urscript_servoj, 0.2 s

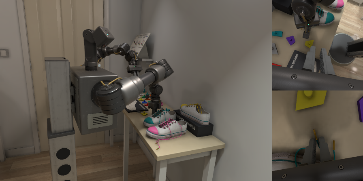R joints 107 -18 -122 72 -59 27 -114, 518 83 12, 0 0 -100, 90 44 0, 10. L joints 134 56 -110 117 -55 41 82, 450 233 261, 3 -57 -82, -100 -5 -1, 12. Torso joints 610. Base. Camera -154 -898 507, 45 86 -25, 89 -46 4
servoj([1.8734, -0.3090, -2.1289, 1.2608, -1.0217, 0.4672, -1.9818]) # right
rq_move(231) # right
servoj([2.3342, 0.9783, -1.9207, 2.0482, -0.9639, 0.7075, 1.4247]) # left
rq_move(226) # left
set_torso([0.610])
set_base([0.000, 0.000, 0.0000])

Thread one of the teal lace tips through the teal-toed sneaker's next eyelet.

servoj([1.8716, -0.3098, -2.1303, 1.2590, -1.0215, 0.4690, -1.9827]) # right
rq_move(254) # right
servoj([2.3338, 0.9777, -1.9208, 2.0471, -0.9640, 0.7080, 1.4242]) # left
set_base([0.000, 0.000, 0.0001])
